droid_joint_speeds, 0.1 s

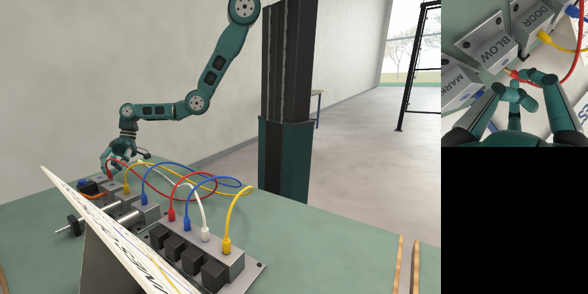R joints 27 25 66 20 -83 -89, 573 -65 89, 49 72 -49, 16 48 86, 21, tips 0 29 104, 15 8 152, -9 5 151. Torso joints 807. Base. Camera 540 733 387, -41 -86 -30, -89 44 -4

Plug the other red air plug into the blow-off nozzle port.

[-0.07, 0.13, -0.19, -0.04, -0.15, 0.22, 0.96, 0.000, 0.000, 0.000, 0.000, 0.000, 0.000, 0.000, 0.000, 0.000, 0.000, 0.000, 0.000, 0.00]
